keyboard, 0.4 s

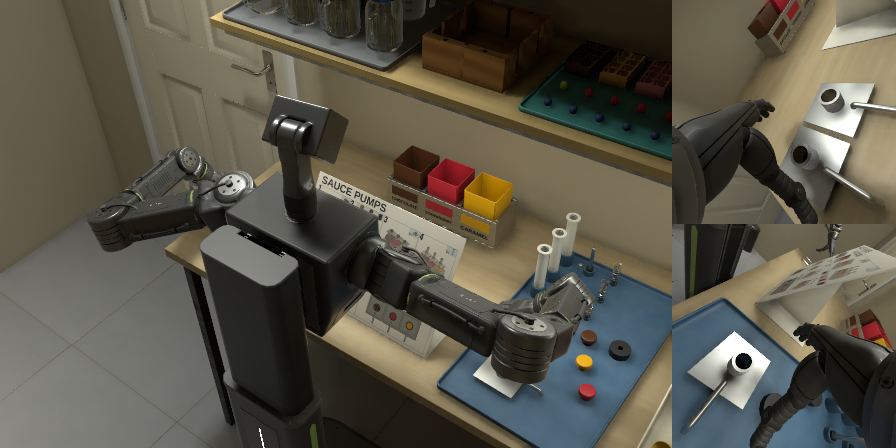R 317 1291 1065, 4 100 -3, -76 5 65, 81, tips 13 -31 89, 18 110 90, 4 111 91, -10 111 88, -26 105 69. L -373 1313 1590, 1 100 1, -92 1 -38, 81, tips 12 31 88, 18 -111 90, 3 -110 91, -11 -111 88, -26 -105 69. Base. Camera 1391, -4 66 75, 100 6 0

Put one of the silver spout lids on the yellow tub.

R> a19 f7 s18 i1 q8 j2
